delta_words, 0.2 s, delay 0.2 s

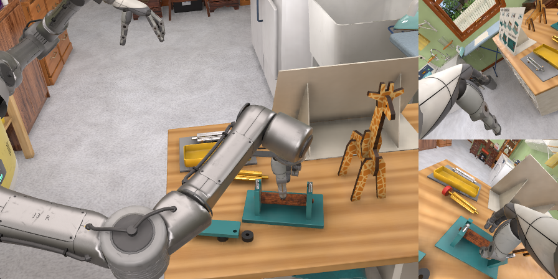R 116 676 807, 0 100 0, 20 0 98, 44, tips 14 20 134, 25 81 136, 7 81 136, -11 43 71. L -256 492 1343, 0 100 0, -98 0 -17, 104, tips 9 10 133, 25 -112 135, 6 -113 135, -11 -113 131. Camera 758, -5 55 83, 100 8 0

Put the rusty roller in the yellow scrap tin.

R right 1 down 9 away 1 tipaway 0 close 1t500500500i500500500m500499500r500500500 L right 0 tipaway 0
